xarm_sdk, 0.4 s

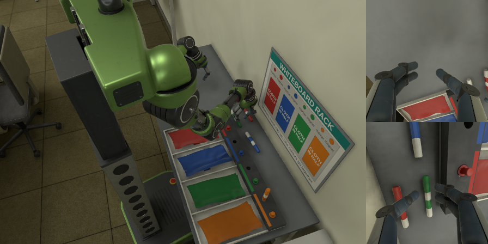R 570 23 55, -22 2 -97, -96 16 22, 30, tips 0 -24 146, 12 23 146, -12 23 146. L 486 339 137, 0 0 -100, 76 -65 0, 35, tips 0 27 146, 12 -26 147, -12 -25 146. Base. Camera -95 -694 1227, 25 57 -78, 88 -46 -6
right.set_servo_cartesian([569.5, 23.3, 54.7, 167.1, -0.8, -99.2])
right.set_gripper_position(200)
right.move_thumb(0.0, -24.1, 145.6)
right.move_index(11.5, 22.7, 146.4)
right.move_middle(-11.5, 22.6, 146.4)
left.set_servo_cartesian([486.4, 339.1, 137.2, 179.9, 0.2, 49.4])
left.set_gripper_position(238)
left.move_thumb(0.0, 26.8, 145.6)
left.move_index(11.5, -25.9, 146.6)
left.move_middle(-11.5, -25.5, 146.4)
base.move(0.0, 0.0, 0.0)

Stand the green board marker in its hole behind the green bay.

right.set_servo_cartesian([566.8, 24.3, 45.0, 166.8, -0.2, -99.6])
right.set_gripper_position(201)
right.move_thumb(0.0, -24.2, 145.6)
right.move_index(11.5, 23.3, 146.3)
right.move_middle(-11.5, 23.5, 146.4)
left.set_servo_cartesian([486.4, 339.1, 137.2, 179.9, 0.3, 49.3])
left.set_gripper_position(236)
left.move_thumb(0.0, 26.9, 145.6)
left.move_index(11.5, -26.3, 146.6)
left.move_middle(-11.5, -25.9, 146.3)
base.move(0.1, 0.0, 0.0)
